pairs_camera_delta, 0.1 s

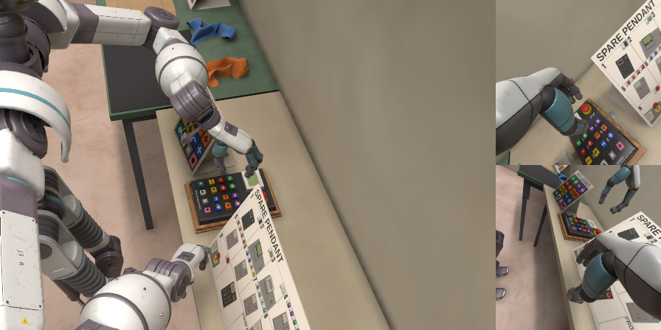R -154 298 1370, 1 63 78, 37 -73 58, 70, tips 21 13 153, 30 103 155, 6 104 155. L -35 10 1478, -1 67 74, -100 -8 5, 53, tips 22 -21 153, 33 -94 155, 9 -95 155. Base. Camera 2094, 1 -67 -74

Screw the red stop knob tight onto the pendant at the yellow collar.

R: position x=+0 y=+0 z=+0 thumb thumb_x=+0 thumb_y=+0 thumb_z=+0 index index_x=+0 index_y=+0 index_z=+0 middle middle_x=+0 middle_y=+0 middle_z=+0 | L: position x=-1 y=+1 z=-1 rotation rx=+0.2 ry=-0.2 rz=+0.2 grip=+1 thumb thumb_x=+0 thumb_y=+0 thumb_z=+0 middle middle_x=+0 middle_y=-1 middle_z=+0
